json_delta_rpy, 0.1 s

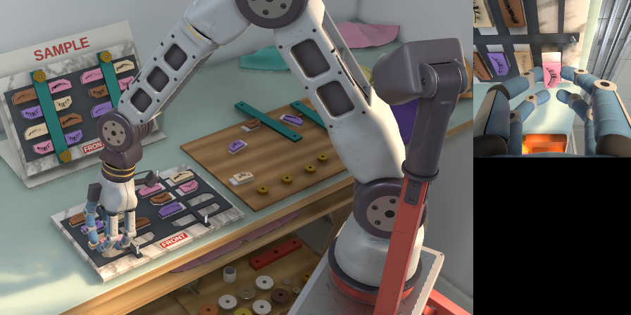R 766 190 61, 10 18 -98, -90 43 -2, 20, tips 18 -18 147, 18 18 147, -18 13 145, -18 -11 144. Base. Camera 94 1056 1051, 34 -73 -59, -89 -46 5

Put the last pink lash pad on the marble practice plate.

{"arm": {"position": {"x": 0.0, "y": -0.1, "z": -6.1}, "grip": 0.04, "thumb": {"thumb_x": 0.0, "thumb_y": 1.3, "thumb_z": -0.3}, "middle": {"middle_x": 0.0, "middle_y": -0.9, "middle_z": -0.2}}}
